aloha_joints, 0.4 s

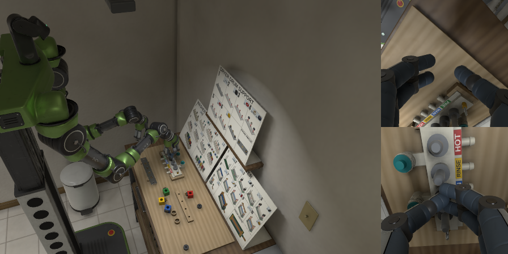R joints -34 21 76 -24 -64 -142, 581 66 96, 0 0 -100, -100 1 0, 0, tips 0 -3 143, 12 3 146, -12 4 145. L joints -4 -8 117 -24 -77 -142, 459 238 124, 0 0 -100, 82 57 0, 23, tips 0 21 145, 12 -19 147, -12 -20 146. Torso joints 759. Base. Camera 172 -1090 1353, 31 70 -65, 92 -38 4
[-0.072, -0.147, 2.044, -0.425, -1.336, -2.486, 0.18, 0.000, 0.021, 0.145, 0.012, -0.019, 0.147, -0.012, -0.020, 0.146, -0.590, 0.369, 1.327, -0.414, -1.121, -2.475, 0.00, 0.000, -0.003, 0.143, 0.012, 0.003, 0.146, -0.012, 0.004, 0.145, 0.759, 0.000, 0.000, 0.000]

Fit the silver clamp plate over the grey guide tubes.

[-0.073, -0.148, 2.044, -0.425, -1.336, -2.486, 0.18, 0.000, 0.020, 0.145, 0.012, -0.019, 0.147, -0.012, -0.020, 0.146, -0.691, 0.189, 1.561, -0.458, -1.212, -2.402, 0.31, 0.000, -0.032, 0.145, 0.012, 0.030, 0.146, -0.012, 0.027, 0.146, 0.759, 0.000, 0.000, 0.000]
